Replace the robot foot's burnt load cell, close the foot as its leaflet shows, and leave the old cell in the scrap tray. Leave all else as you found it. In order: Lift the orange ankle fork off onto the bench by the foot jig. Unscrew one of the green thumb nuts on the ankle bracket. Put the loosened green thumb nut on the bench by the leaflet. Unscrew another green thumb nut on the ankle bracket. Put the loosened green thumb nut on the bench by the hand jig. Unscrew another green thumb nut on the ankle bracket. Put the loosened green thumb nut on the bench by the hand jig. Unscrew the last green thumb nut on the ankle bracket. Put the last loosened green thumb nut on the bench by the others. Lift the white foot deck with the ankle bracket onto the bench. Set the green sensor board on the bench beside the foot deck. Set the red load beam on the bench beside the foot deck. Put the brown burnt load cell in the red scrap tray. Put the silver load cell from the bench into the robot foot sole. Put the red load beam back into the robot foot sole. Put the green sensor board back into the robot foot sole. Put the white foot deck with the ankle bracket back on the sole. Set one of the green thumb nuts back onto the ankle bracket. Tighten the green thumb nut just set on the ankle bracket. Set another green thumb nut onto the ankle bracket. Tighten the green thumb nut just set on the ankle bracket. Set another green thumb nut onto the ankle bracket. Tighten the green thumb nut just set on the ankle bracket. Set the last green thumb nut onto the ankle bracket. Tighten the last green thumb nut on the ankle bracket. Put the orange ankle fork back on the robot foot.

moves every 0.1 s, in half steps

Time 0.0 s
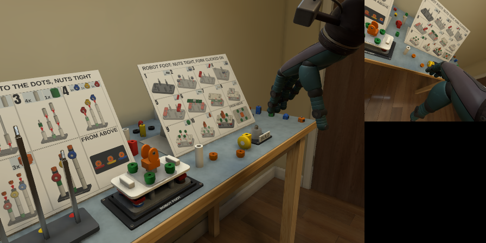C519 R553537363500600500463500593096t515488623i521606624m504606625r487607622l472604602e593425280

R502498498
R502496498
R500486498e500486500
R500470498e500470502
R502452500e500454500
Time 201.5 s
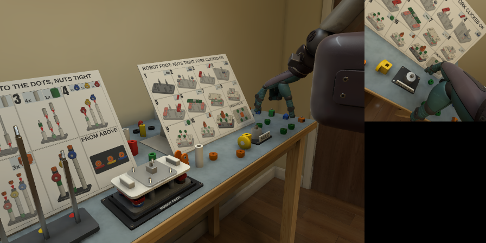C519 R569559440499600501432499573096t515488623i524604625m506606625r490541565l479539559e627439380

R359482386r500499501
R359486384
R359490384502500502500
R359492384e350464536
R359494384e346478532
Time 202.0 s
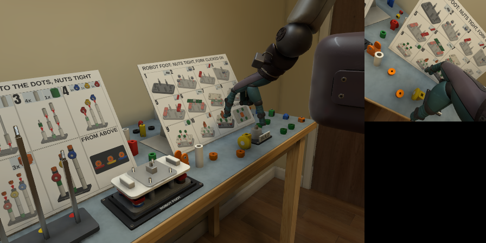C519 R540556417498600502432498573096t515488623i524604625m506606625r490540566l478539559e599426388

R359496384e340488526
R361500384e334498518
R361502384e332506508
R361502384e332514496
R361504384502500500500e334522488
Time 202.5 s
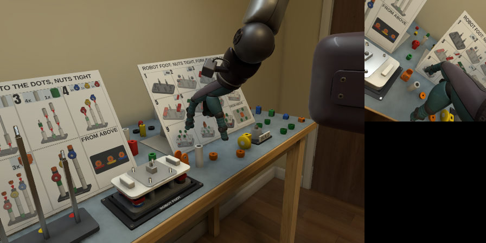C519 R511556395498600502432497573096t515488623i524604625m506606625r490540566l478539559e566425392

R361508384e338530478
R365516388502500502500
R385526403
R409536423
R443548449
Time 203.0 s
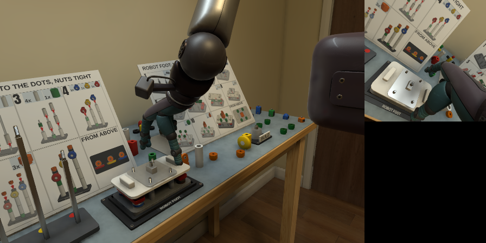C519 R485560375498600503432496573096t515488623i524604625m506606625r490540566l478539559e537433388

R470556472
R490556490
R498550496
R502534500
hold
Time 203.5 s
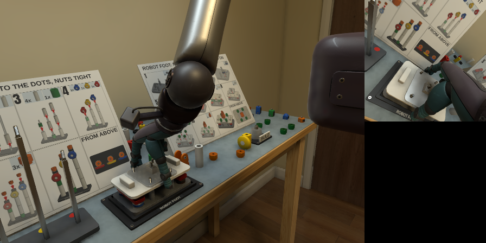C519 R481570372498600503432496573096t515488623i524604625m506606625r490540566l478539559e529444390

hold
hold
hold
Ri500502499
Rt500510502i499500500m500492500
Ri500499500m500488500
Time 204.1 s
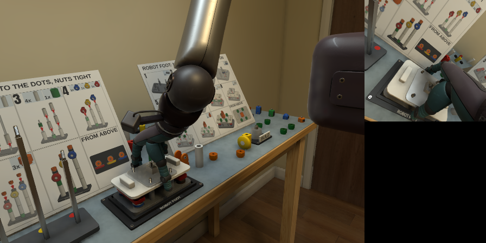C519 R481571372497600503432496573096t515492624i523604625m506602625r490540566l478539559e529445390

Rt500509501
Rt500503500i500499500m500499500
Rt500516503i500494502m500495501r500500498l501501499
Rt501528503i499489503m500489501r500500497l501500497
Rt501536501i499486503m500485500
Rt501534501i499486503m500484500r500500497l501500497
